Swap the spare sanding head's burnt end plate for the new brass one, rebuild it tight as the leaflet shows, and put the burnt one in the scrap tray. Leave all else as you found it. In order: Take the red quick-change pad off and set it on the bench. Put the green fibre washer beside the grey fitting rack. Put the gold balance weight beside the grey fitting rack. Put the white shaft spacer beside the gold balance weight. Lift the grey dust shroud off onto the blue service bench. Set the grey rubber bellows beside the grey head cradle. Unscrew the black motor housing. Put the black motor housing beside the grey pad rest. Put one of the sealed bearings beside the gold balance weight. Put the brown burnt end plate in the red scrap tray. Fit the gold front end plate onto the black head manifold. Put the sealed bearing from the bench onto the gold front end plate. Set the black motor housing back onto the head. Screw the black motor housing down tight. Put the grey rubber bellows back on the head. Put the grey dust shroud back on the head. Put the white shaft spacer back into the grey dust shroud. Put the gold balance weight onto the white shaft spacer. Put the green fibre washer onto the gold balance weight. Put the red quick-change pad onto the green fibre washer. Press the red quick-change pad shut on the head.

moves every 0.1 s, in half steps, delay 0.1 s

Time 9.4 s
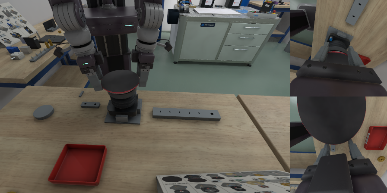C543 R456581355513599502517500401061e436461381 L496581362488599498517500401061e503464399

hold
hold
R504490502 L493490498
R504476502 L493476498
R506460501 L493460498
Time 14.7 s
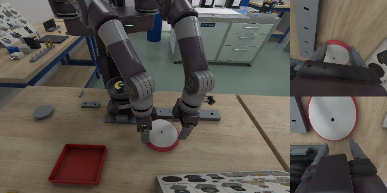C543 R500615323505600501512500401070e461519368 L536615326494600499512500401071e523518382

R489504506498502504500 L509504505501502494500
R486504505499504506500 L509504505499504496500
R486504505 L508504504499504496500
R488506504500502503500 L508504504501502494500
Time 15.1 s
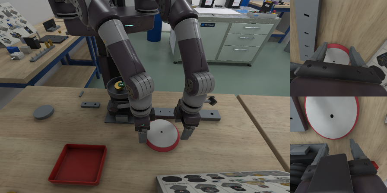C543 R498616323502600500510500401070e461519369 L538616327498600499510500401071e524519383

R492506503500502503500 L504506505
R495508504 L500508503
R497510502 L500510503
R498508501 L498510501
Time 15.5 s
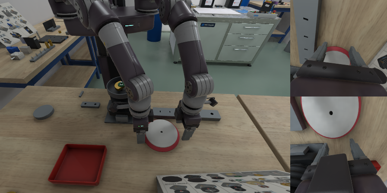C543 R496618324500600500509500400070e461520369 L539618327500600500509500400071e524521383

R497508502 L497510502
R497508502 L497508502
R497510502 L498510504
R498508501 L500508503
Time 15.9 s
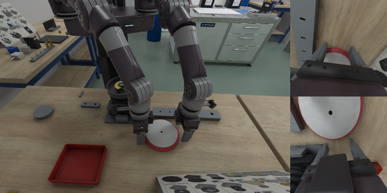C543 R496620324500600500509500400070e461523369 L539620327500600500509500400071e523524383

R498504501
hold
hold
hold
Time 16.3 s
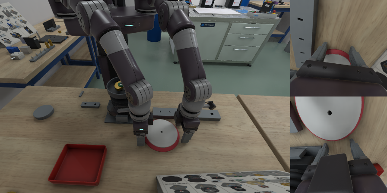C543 R496622323500600500509500400070e460526369 L540622327500600500509500400071e524526384

hold
hold
R495496504 L495496504
hold
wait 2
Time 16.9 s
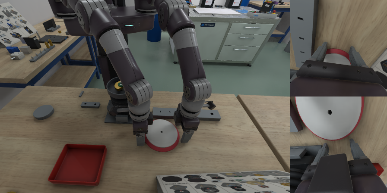C543 R496621323500600500509500400070e460525369 L539622327500600500509500400071e523526383

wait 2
R497500502 L498498504
R498502504 L498500504
L498500504
R500500503 L498500504
